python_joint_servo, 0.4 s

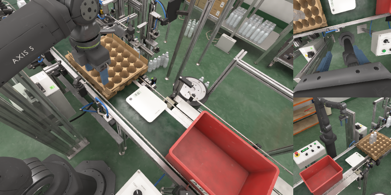R joints -8 0 81 0 99 5, 388 49 447, 0 0 -100, 5 -100 0, 70. Camera 243 -265 846, 43 30 -85, 69 -72 9
arm.servo_j([-0.135, 0.004, 1.418, -0.003, 1.720, 0.087])
arm.gripper.move(0.070)

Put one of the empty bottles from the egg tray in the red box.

arm.servo_j([-0.288, 0.150, 1.360, 0.001, 1.631, 0.111])
arm.gripper.move(0.055)
